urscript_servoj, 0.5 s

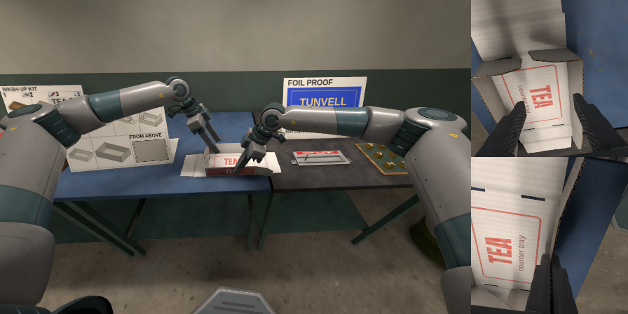R joints 92 24 -95 103 -81 62 -22, 564 44 39, -6 42 -91, -99 -14 0, 1. L joints 91 41 -86 96 -77 72 -29, 655 139 88, 6 -42 -91, 99 14 0, 70. Torso joints 630. Base. Head 6 43. Camera 139 9 511, 72 7 -69, 10 -100 0
servoj([1.5977, 0.4255, -1.6612, 1.7928, -1.4093, 1.0778, -0.3906]) # right
rq_move(253) # right
servoj([1.5796, 0.7241, -1.5039, 1.6699, -1.3506, 1.2588, -0.5093]) # left
rq_move(116) # left
set_torso([0.630])
set_base([0.000, 0.000, 0.0000])
set_head([0.0967, 0.7504])

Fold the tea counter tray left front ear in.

servoj([1.5981, 0.4253, -1.6601, 1.7929, -1.4067, 1.0788, -0.3919]) # right
rq_move(255) # right
servoj([1.5220, 0.6682, -1.5344, 1.5113, -1.3627, 1.2133, -0.6327]) # left
set_base([0.000, 0.000, 0.0001])
